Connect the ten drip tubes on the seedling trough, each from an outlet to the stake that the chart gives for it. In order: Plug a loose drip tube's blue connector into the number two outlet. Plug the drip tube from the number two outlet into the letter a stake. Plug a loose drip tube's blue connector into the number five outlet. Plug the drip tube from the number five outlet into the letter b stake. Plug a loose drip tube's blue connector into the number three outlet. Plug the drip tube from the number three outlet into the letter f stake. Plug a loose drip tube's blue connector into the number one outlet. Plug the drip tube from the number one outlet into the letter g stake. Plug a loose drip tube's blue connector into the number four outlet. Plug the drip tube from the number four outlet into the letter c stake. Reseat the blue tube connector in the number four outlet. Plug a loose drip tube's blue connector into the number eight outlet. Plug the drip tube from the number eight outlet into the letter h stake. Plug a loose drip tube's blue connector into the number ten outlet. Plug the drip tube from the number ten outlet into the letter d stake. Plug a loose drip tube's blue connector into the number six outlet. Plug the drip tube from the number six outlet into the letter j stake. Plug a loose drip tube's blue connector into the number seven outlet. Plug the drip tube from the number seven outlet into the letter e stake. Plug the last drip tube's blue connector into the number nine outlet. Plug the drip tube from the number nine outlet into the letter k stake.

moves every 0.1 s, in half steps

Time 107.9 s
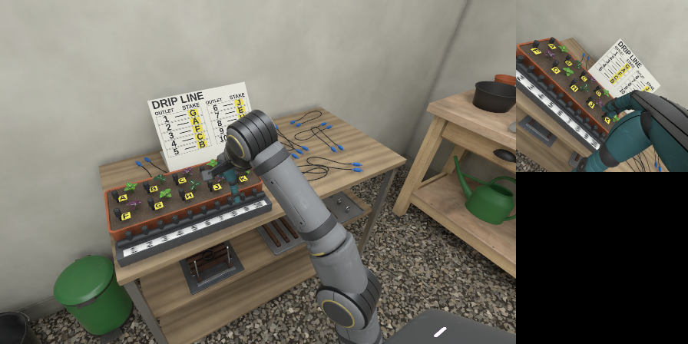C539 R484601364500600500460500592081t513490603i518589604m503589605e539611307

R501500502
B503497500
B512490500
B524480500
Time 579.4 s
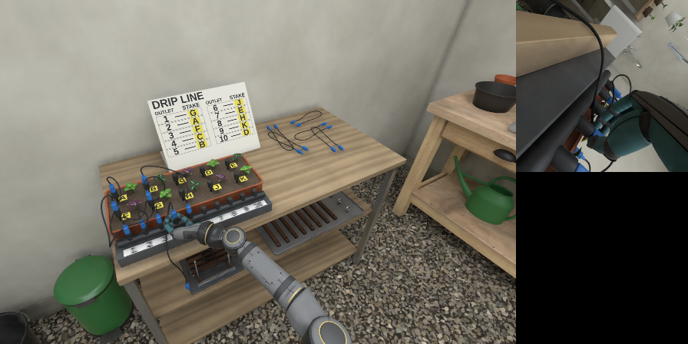C539 R438654388447503585415500447007t512529604i518549605m504550605e534653301

R501490502
hold
R500492500
hold
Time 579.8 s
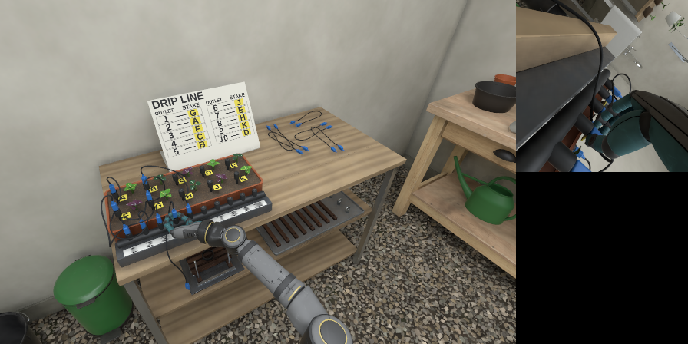C539 R438653388447504585415501447007t515529604i519549605m504549605e534652301

hold
hold
hold
Rt503521491
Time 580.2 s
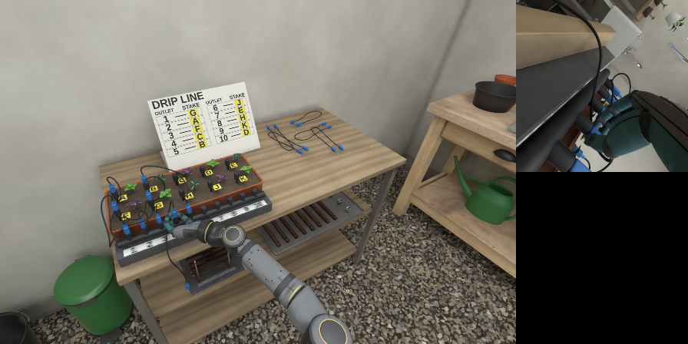C539 R438653388447504585415501447007t517529604i519549605m504549605e534651301

hold
hold
R499496498t501521491
hold
hold
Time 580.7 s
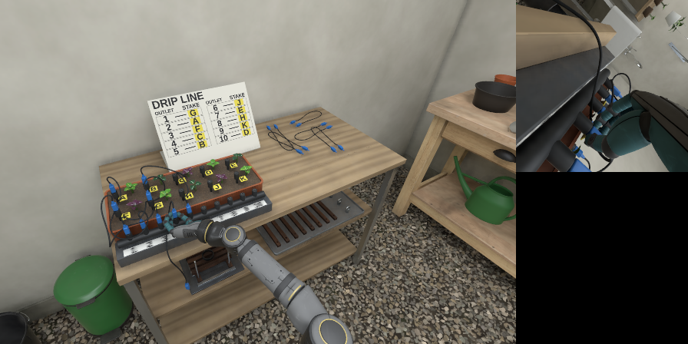C539 R438653388447504585415501447007t516529604i519549605m504549605e534651301

R499494498
hold
hold
hold
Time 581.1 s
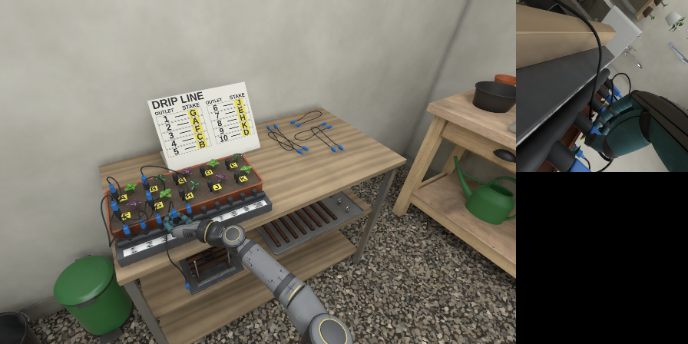C539 R438653388447504585415501447007t516529604i519549605m504549605e534651301

Rt500521492
hold
hold
R500494500
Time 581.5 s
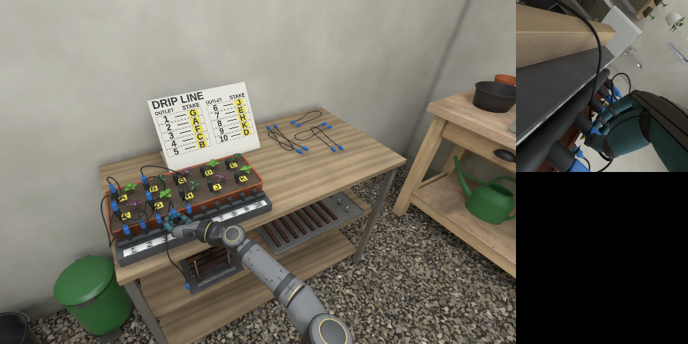C539 R438652388447504585415501447007t516529605i519549605m504549605e534651301

hold
R500492500t499521491
hold
hold
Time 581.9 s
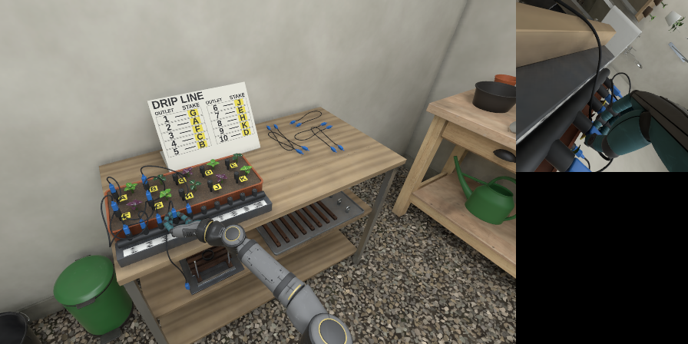C539 R438652388447504585415501447007t516529604i519549605m504549605e534651301

hold
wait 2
Rt497521491
hold
hold
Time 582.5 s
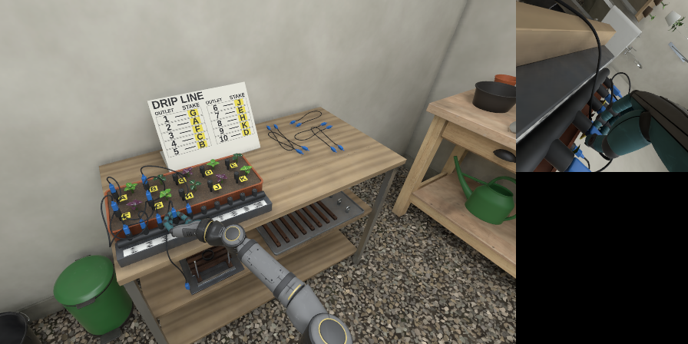C539 R438652388447504585415501447007t515529604i519549605m504549605e534651301

R499496498t499511497i499493498m500496499
R499498498t501500500i500499500m500499500
R499500498t500499500i500501500m500501500
Rt500499500i500502500m500502500
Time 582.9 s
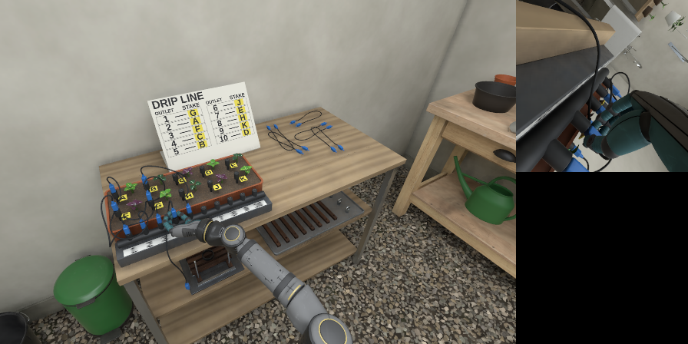C539 R438652388447504585415501447011t516527605i519550605m504550605e534651301

Rt499499499i500502499m500503499
Rt499498500i500503500m500503500
Rt498495499i500505500m500504500
R502500499t498496500
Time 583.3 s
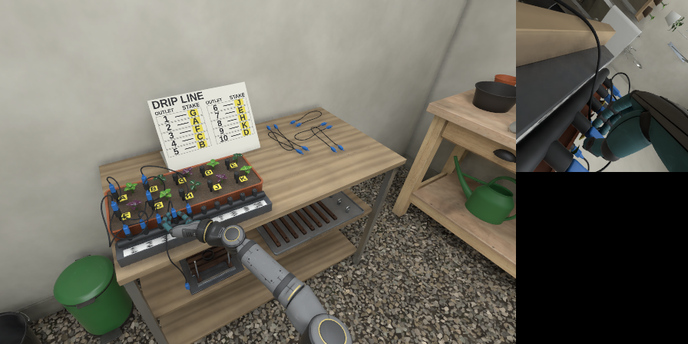C539 R437652388447504585415501447018t515524604i519554605m504554605e534651301

Rt498498500i499503500m500503500
hold
Rt499500500
Rt499500500
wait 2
R507498488
R516498475
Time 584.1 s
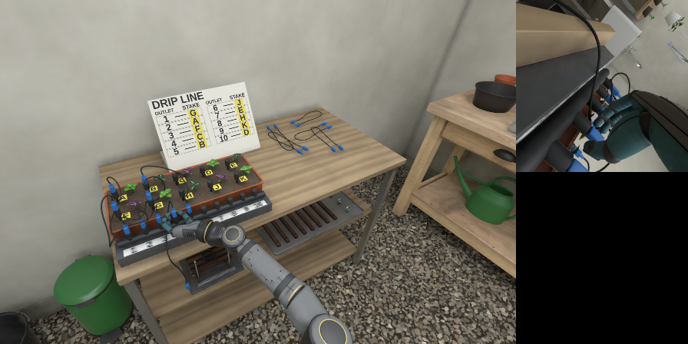C539 R438652388447504585415501447021t513522605i518556605m504556605e534651301

R528496452
R537494435498500499500t500499500i500502500m500502500e587494483
R540494415493502496500
R540496403485504492500t500497500i500503500m500503500
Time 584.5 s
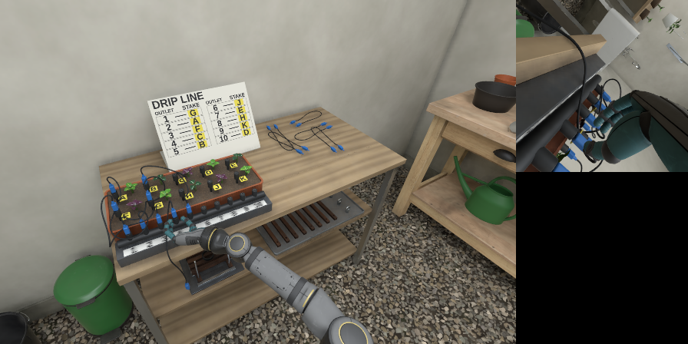C539 R441652381448504585415501448022t513522605i518557605m504557605e546650299

R535502392478504490500t500497500i500503500
R530512389473506487500m500502500
R523536400471506486500t500498500i500502500m500502500
R518560418473506485500
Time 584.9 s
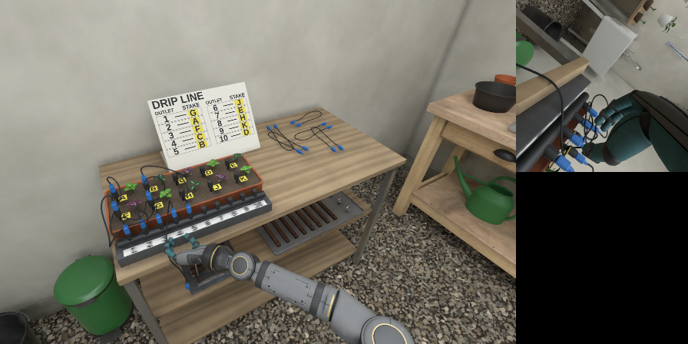C539 R447653364451517586413500450029t513519605i518560605m504560605e558636294

R511586445478504488500
R507602469482502489500t500499500
R504610484485500492500
R499610490487500491500
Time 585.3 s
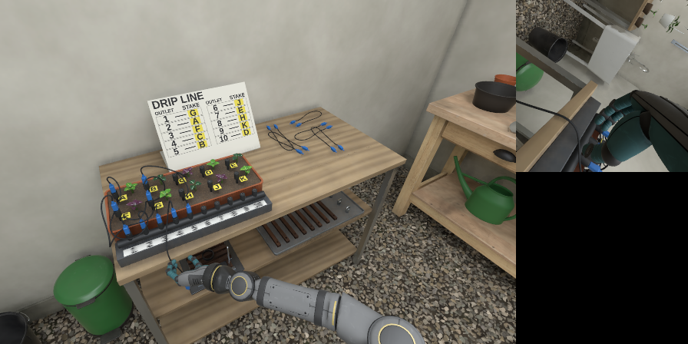C539 R449667357454529584412500452030t513518605i518561605m504561605e559633293

R500606492488500493500
R498598492490500493500
R500584494490500495500
R499568496
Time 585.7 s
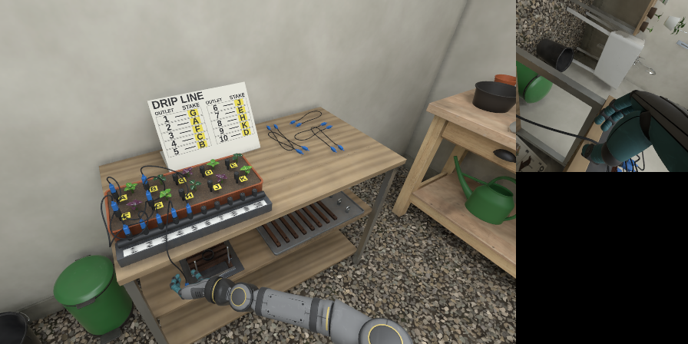C539 R448682355455535582412500452030t513518605i518561605m504561605e558640295

R499544496
hold
hold
hold
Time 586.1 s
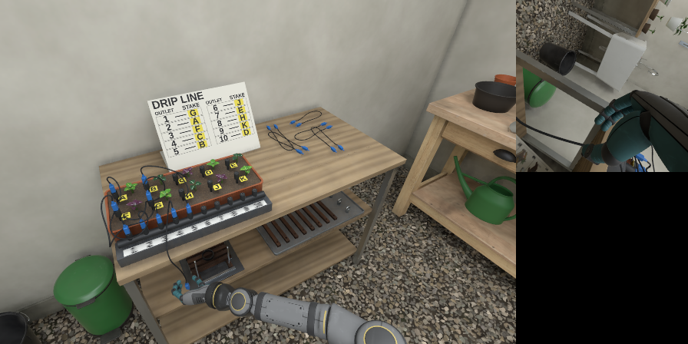C539 R448688355455537581412500452030t513518605i518561605m504561605e558644295

hold
hold
R501508502
R501522502e501522502
R500542500e500542500
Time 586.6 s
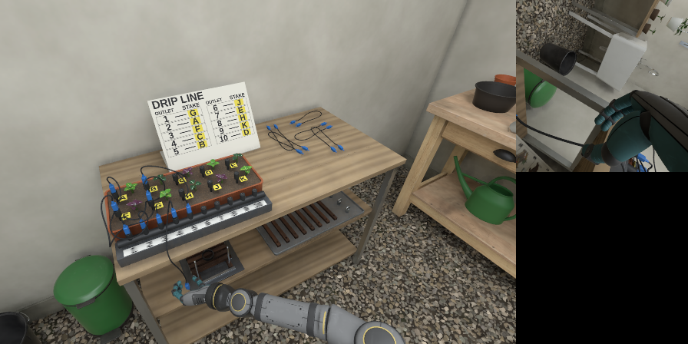C539 R448690355455537581412500452030t513518605i518561605m504561605e558645295

R500556500e499556502
R500564500e499564502
R500564500e500564500
R500562500e500562500
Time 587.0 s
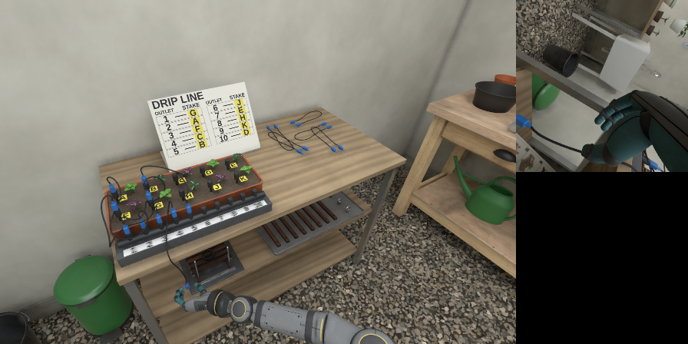C539 R448699355455537581412500452030t513518605i518561605m504561605e557654295

R500558500e500558500
R500554500e500554500
R501550502e502550501
R500544500e500546500
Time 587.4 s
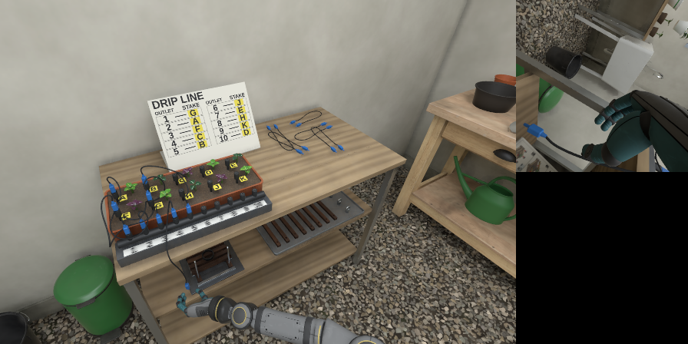C539 R448708355455537581412500452030t513518605i518561605m504561605e557662295

R500530500
hold
hold
hold
hold
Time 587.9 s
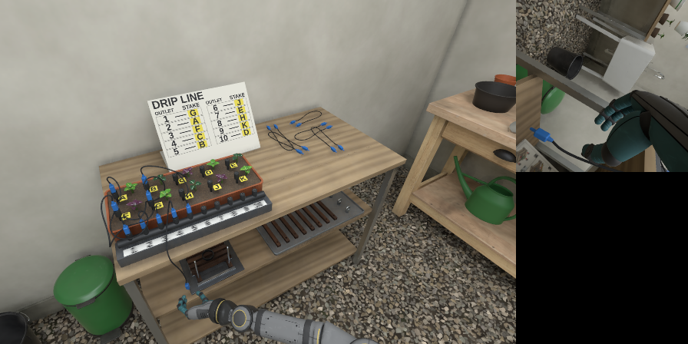C539 R448710355455537581412500452030t513518605i518561605m504561605e557666295

R495508504499504498500t500499500i500501500m500501500
R486516508501512496500t500498500i500502500m500502500
R475530516502522491500e445460520
R466540520503530489500t500497500i500502500m500502500
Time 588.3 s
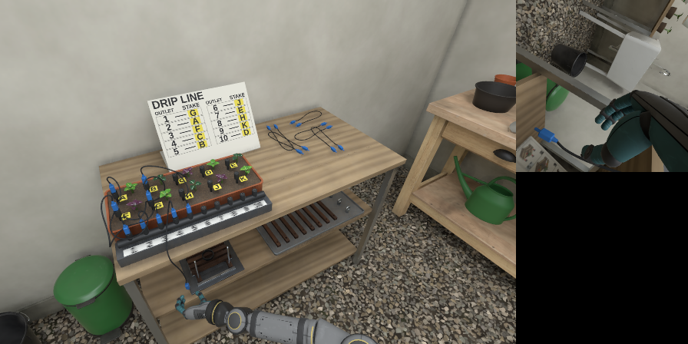C539 R447712356459538583410501456033t513516605i518562605m504563605e554664296

R458550527504538486500t500497500i500503500m500503500
R453556532506540484500
R459558543506536486500
R468558549505528488500
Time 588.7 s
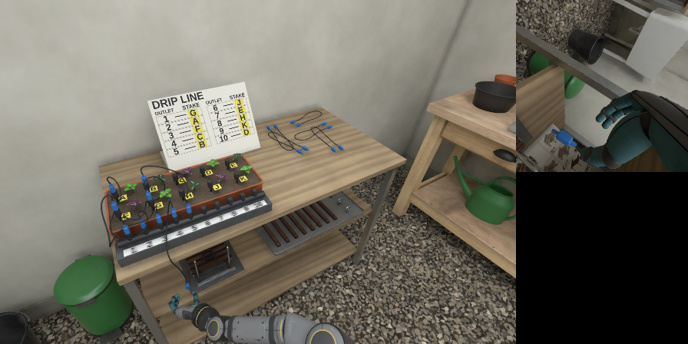C539 R441720361478538590404509473039t512514604i518565605m504565605e538658300

R481550549
R489540541
R495526526
R498514515
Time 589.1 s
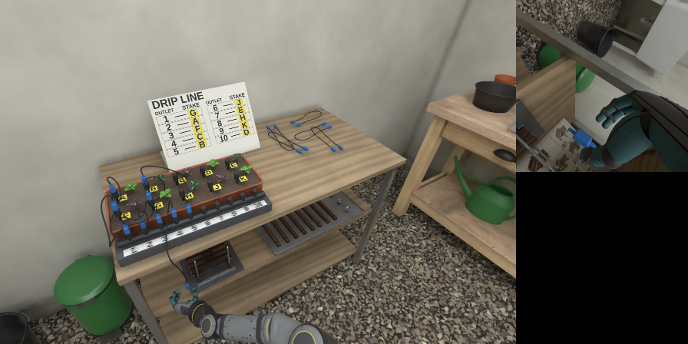C539 R439727368486537592403512481039t512514604i518565605m504565605e530661302

hold
hold
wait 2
R499500502t500501500i500499500m500499500
R498502507502502501500t500503500i500498500m500497500
